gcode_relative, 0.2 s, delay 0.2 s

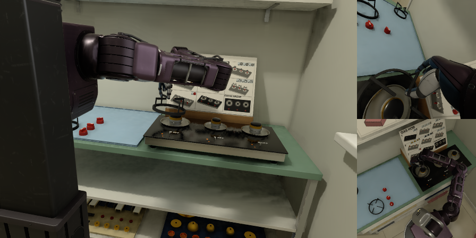R 533 -181 174, -7 -7 -99, 71 69 -10, 31, tips 14 10 105, 14 69 105, 5 38 53, -9 36 47, -18 35 42. Base. Camera -459 -391 417, 94 13 -33, 16 -98 6

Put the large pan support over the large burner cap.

G91 G1 X0.6 Y-7.6 Z-9.9 A-0.6 B-0.2 C0.4 S15.8
